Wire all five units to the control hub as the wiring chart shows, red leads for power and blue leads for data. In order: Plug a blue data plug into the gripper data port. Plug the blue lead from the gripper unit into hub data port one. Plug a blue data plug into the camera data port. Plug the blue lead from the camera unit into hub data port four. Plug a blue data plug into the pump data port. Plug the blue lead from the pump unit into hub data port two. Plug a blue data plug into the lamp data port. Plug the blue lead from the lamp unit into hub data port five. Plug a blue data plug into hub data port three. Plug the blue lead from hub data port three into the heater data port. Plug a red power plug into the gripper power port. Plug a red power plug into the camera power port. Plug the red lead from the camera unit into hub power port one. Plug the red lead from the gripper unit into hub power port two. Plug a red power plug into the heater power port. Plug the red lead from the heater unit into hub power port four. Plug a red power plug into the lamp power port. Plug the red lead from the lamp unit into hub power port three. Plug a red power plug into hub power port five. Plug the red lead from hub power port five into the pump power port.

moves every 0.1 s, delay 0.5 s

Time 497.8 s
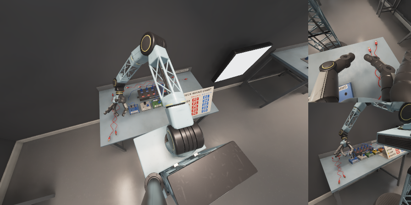C558 R423710354499565424400502504026t500474676i530625657m500523678r470625657e497580393

R486538476493492503500
R490537482495495502500
R494532489497497501500
R497524494
R499512496
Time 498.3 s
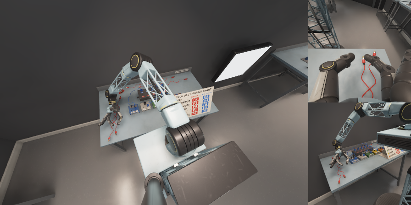C558 R409728336515550415403493479026t500474676i530625657m500523678r470625657e478609393

hold
hold
hold
R500500500
hold
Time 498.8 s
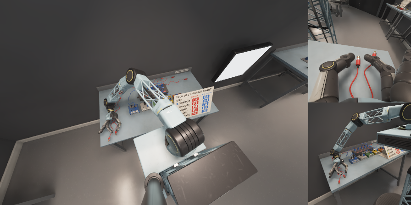C558 R404746327522543412405488470026t500474676i530625657m500523678r470625657e467631387

hold
R500502500
R500504500
R500507500
R500508501500500501500
R500508501
R500508501
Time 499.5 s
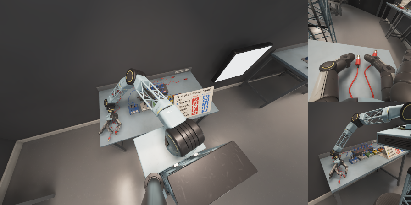C558 R404747327522544413405488471026t500474676i530625657m500523678r470625657e467631387

R500507500
R500505500
hold
hold
hold
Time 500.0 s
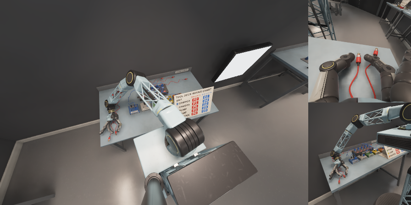C558 R404750327521544413405487471026t500474676i530625657m500523678r470625657e467634387

R500501499
hold
R500502500
hold
R500502500
R500500500
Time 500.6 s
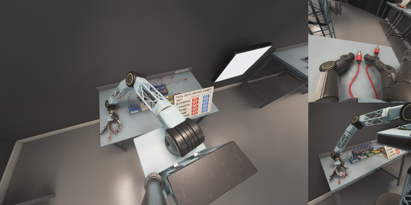C558 R404752327521544413405487471026t500474676i530625657m500523678r470625657e467636386

hold
hold
hold
hold
hold
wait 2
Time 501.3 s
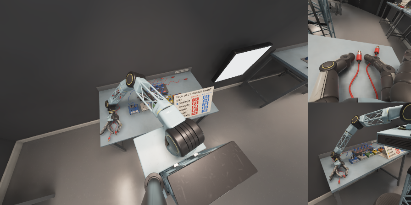C558 R403753327521544413405488471025t500474675i530625657m500523678r470625657e466637386

Rt500500499
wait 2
Rt500504500m500497500
Rm500496500
hold
Rt500504500m500496500
Rt500504500m500496500
Rt500504500m500496500
Rt500504500m500496500
Rt500504500m500496500
Rt500501500m500499500
Rt500502499i500498502m500496498r500497503
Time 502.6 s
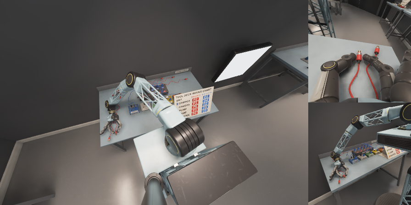C558 R403753327521544413405487471016t500479675i530625657m500518678r470625657e466637386

Ri500495504m500495498r500494505
Rt500503499i500493506m500494498r500493506
Rt500504499i500494505r500494505
Ri500493506r500494505
Rr500495504
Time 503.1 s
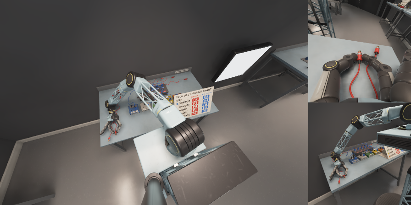C558 R403753327521544413405487471010t500482676i530625657m500516678r470625657e466637386

R501498500m500494498
R501496500i500499501m500493498
R500494500t500504498i500499501m500493497r500498502
R501492502i500498501r500497502
R502490503t500502500m500498500r500499501
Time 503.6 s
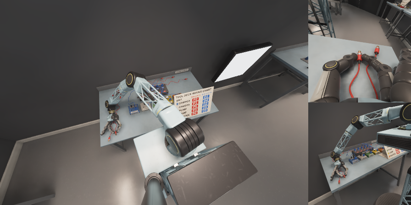C558 R403753327521544413405487471009t500482676i530617663m500515678r470617663e466637386

R502490505t500500501i500501499m500501501r500502499
R502492504t500497502i500513489m500504503r500515488
R500502498t500501501m500500502
Rt500503501m500498502
Rt500504500m500496500
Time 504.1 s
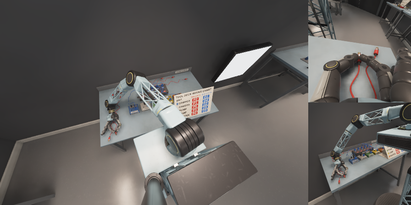C558 R404750328521544413405487471000t500486674i530612668m500508675r470611668e467635387

Rt500505500
Rt500502499m500496498
Rt500508497m500502500r500501499
Ri500500501
Rt500508497m500502500r500501499
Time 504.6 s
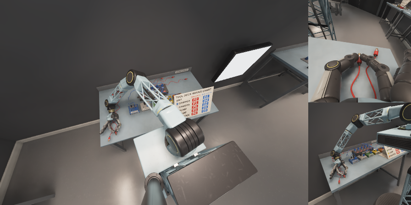C558 R404749328521544413405488471000t500486676i530624658m500509679r470624658e468633387

Rt500506497i500501500m500502500
Rt500505497i500501499m500502500
Rm500502500
Rt500504497i500502499m500502500
Rt500504497i500502499m500502500
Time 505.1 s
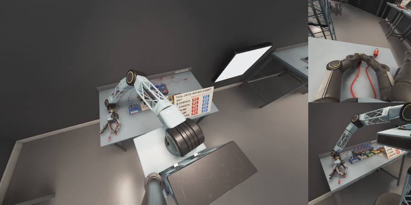C558 R404749328521544413405487471000t500491675i530625657m500511679r470624657e468633387

Rm500502500
Rt500503498i500501499m500502500
Ri500502499m500502500
Ri500502499m500502500
hold
